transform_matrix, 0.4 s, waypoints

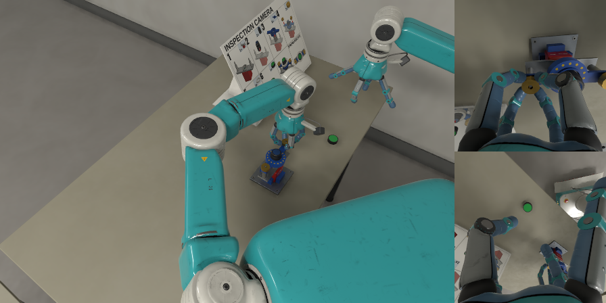R 499 -275 220, 0 0 -100, -55 84 0, 50, tips 0 -32 123, 93 0 111, 0 32 123, -95 0 110. L 470 -49 115, 0 0 -100, -98 20 0, 20, tips 0 17 123, 17 0 123, 0 -16 123, -17 0 123. Camera -109 305 897, 60 -18 -78, -29 -96 0
right matrix: -0.837 -0.548 0.001 0.499 -0.548 0.837 0.001 -0.275 -0.002 0.001 -1.000 0.220; gripper: 0.050; thumb: 0.000 -0.032 0.123; index: 0.093 0.000 0.111; middle: 0.000 0.032 0.123; ring: -0.095 0.000 0.110
left matrix: -0.201 -0.980 -0.004 0.470 -0.980 0.201 0.001 -0.049 -0.001 0.004 -1.000 0.115; gripper: 0.020; thumb: 0.000 0.017 0.123; index: 0.017 0.000 0.123; middle: 0.000 -0.016 0.123; ring: -0.017 0.000 0.123

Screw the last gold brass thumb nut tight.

right matrix: -0.837 -0.548 0.001 0.498 -0.548 0.837 0.002 -0.275 -0.002 0.001 -1.000 0.219; thumb: 0.000 -0.031 0.123; index: 0.096 0.000 0.109; ring: -0.096 0.000 0.109
left matrix: -0.307 -0.952 -0.005 0.471 -0.952 0.307 0.002 -0.050 0.000 0.005 -1.000 0.115; gripper: 0.022; thumb: 0.000 0.019 0.123; index: 0.019 0.000 0.123; middle: 0.000 -0.018 0.123; ring: -0.018 0.000 0.122
